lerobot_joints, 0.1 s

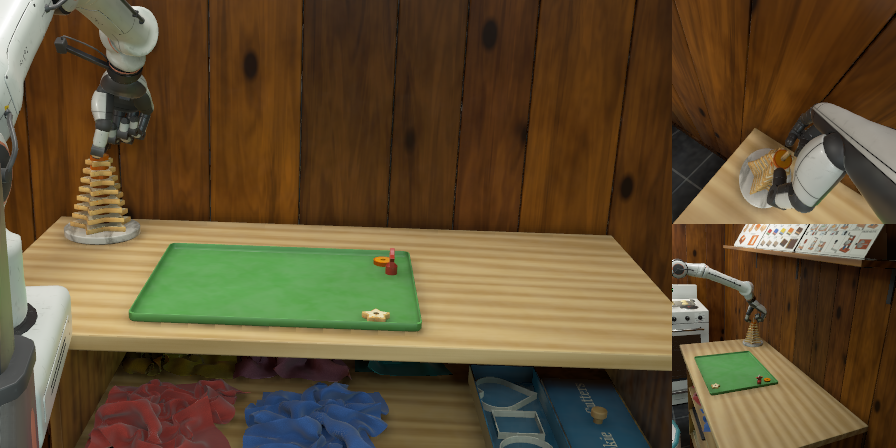R joints 14 50 61 11 49 -32, 847 -95 157, -9 23 -97, 99 -6 -10, 28, tips 24 32 155, 24 101 156, 9 62 103, -14 59 87, -31 57 78. Torso joints 538. Base. Camera -947 -254 573, 94 -17 -29, -17 -99 3
{"j1.pos": 13.9, "j2.pos": 49.7, "j3.pos": 60.8, "j4.pos": 10.7, "j5.pos": 49.1, "j6.pos": -32.2, "grip.pos": 20, "thumb_x.pos": 23.7, "thumb_y.pos": 32.4, "thumb_z.pos": 154.7, "index_x.pos": 23.6, "index_y.pos": 100.7, "index_z.pos": 155.9, "middle_x.pos": 9.1, "middle_y.pos": 62.0, "middle_z.pos": 103.1, "ring_x.pos": -13.9, "ring_y.pos": 58.9, "ring_z.pos": 86.8, "little_x.pos": -31.0, "little_y.pos": 56.6, "little_z.pos": 78.3, "t1.pos": 538.4, "forward.pos": 0.0, "left.pos": 0.0, "turn_left.pos": 0.0}

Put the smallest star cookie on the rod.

{"j1.pos": 13.9, "j2.pos": 49.6, "j3.pos": 60.5, "j4.pos": 10.4, "j5.pos": 49.5, "j6.pos": -32.1, "grip.pos": 20, "thumb_x.pos": 23.9, "thumb_y.pos": 31.8, "thumb_z.pos": 154.8, "index_x.pos": 23.7, "index_y.pos": 100.9, "index_z.pos": 155.9, "middle_x.pos": 9.1, "middle_y.pos": 62.0, "middle_z.pos": 104.4, "ring_x.pos": -13.9, "ring_y.pos": 58.9, "ring_z.pos": 89.7, "little_x.pos": -30.9, "little_y.pos": 57.0, "little_z.pos": 79.6, "t1.pos": 538.4, "forward.pos": -0.2, "left.pos": 0.0, "turn_left.pos": 0.0}
